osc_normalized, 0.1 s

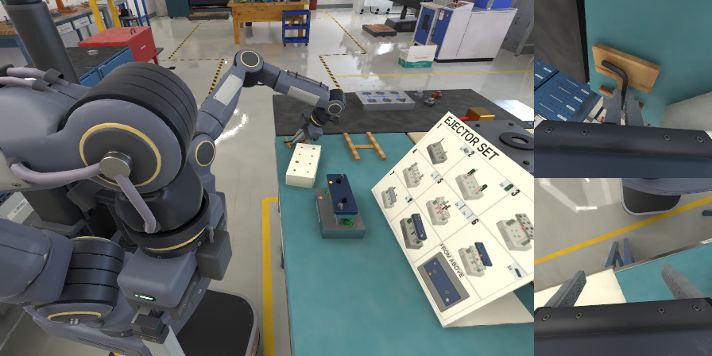R 302 -241 281, 0 0 -100, 0 100 0, 110. L 308 576 24, -58 15 -80, 35 -84 -41, 5. Base. Camera 424 -384 589, -19 76 -62, 97 22 -2

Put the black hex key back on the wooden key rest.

[0.000, 0.000, 0.000, 0.000, 0.000, 0.000, -1.00, 0.000, 0.000, 0.000, 0.000, 0.000, 0.000, 0.63, 0.000, 0.000, 0.000]
